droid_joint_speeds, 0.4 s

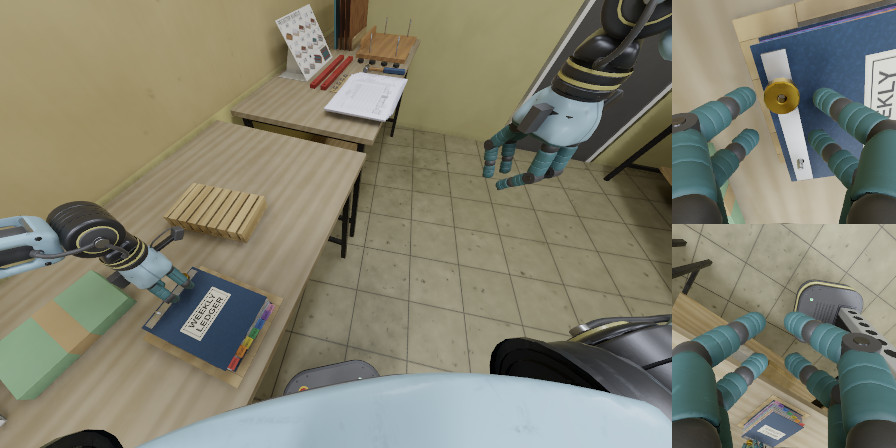R joints -15 102 42 117 -66 107 27, 357 -349 316, 0 0 -100, -99 -17 0, 12, tips 18 -21 131, 19 8 131, -19 8 131, -19 -21 131. L joints -38 115 18 124 -86 60 -90, 380 316 78, 0 0 -100, -70 -72 0, 41, tips 19 28 131, 19 -28 132, -19 -28 131, -19 28 131. Torso joints 729. Base. Camera 125 -13 571, 58 -10 -80, -18 -98 0

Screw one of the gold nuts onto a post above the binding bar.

[0.00, 0.00, 0.00, 0.00, 0.00, 0.00, 0.00, 0.89, 0.000, 0.000, 0.000, 0.000, 0.000, 0.000, 0.000, 0.000, 0.000, 0.000, 0.000, 0.000, -0.07, 0.09, 0.06, 0.04, 0.01, -0.06, 1.92, 0.64, 0.000, 0.000, 0.000, 0.000, 0.000, 0.000, 0.000, 0.000, 0.000, 0.000, 0.000, 0.000, 0.001, 0.000, 0.000, 0.000]
